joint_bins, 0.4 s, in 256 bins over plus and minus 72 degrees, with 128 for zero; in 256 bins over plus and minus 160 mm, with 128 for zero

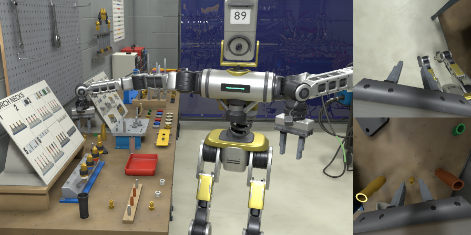R joints 105 120 -106 60 -94 83 -94, 53 -745 48, 1 0 -100, 57 -82 1, 34. L joints 126 54 -121 119 -72 80 30, 375 223 182, 0 0 -100, -46 -89 0, 47. Torso joints 379. Base. Camera 1493 156 618, -92 -27 -29, -28 96 1

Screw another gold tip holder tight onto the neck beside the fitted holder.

130 128 123 127 129 125 130 78 128 128 128 128 128 128 128 110 128 128 128 128
